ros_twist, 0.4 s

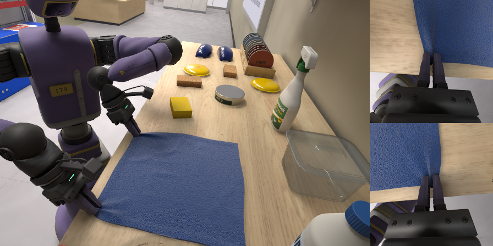R 517 -69 17, 38 38 -84, 70 -71 0, 5. L 340 111 17, 36 35 -87, 70 -71 0, 5. Camera 808 -100 423, -62 53 -58, 59 80 10

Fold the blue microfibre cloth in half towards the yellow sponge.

right_twist: {linear: {x: 0.001, y: -0.001, z: 0.010}, angular: {x: 0.00, y: 0.00, z: -0.01}}
right_gripper: {position: 0.000}
left_twist: {linear: {x: 0.002, y: 0.000, z: 0.008}, angular: {x: 0.00, y: 0.00, z: 0.00}}
left_gripper: {position: 0.000}
